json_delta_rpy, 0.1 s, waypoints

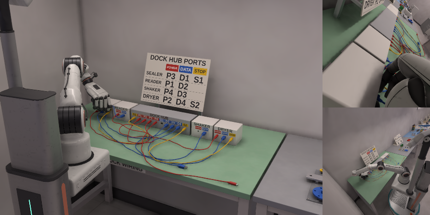R 675 235 38, -2 0 -100, -18 -98 0, 7, tips 24 46 154, 25 88 157, 9 61 103, -14 57 92, -31 56 80. Base. Camera -1091 -895 831, 87 36 -35, 38 -93 -1

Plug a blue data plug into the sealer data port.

{"arm": {"position": {"x": 0.5, "y": -0.1, "z": -0.8}, "grip": 0.06, "thumb": {"thumb_x": -0.1, "thumb_y": -1.8, "thumb_z": 0.8}, "index": {"index_x": -0.3, "index_y": 0.5, "index_z": 0.0}, "middle": {"middle_x": -0.2, "middle_y": 0.9, "middle_z": 2.4}, "ring": {"ring_x": 0.0, "ring_y": 0.2, "ring_z": 1.3}, "little": {"little_x": 0.2, "little_y": 0.2, "little_z": 1.6}}, "base": {"forward": -0.1, "left": -0.2, "turn_left": 0.0}}
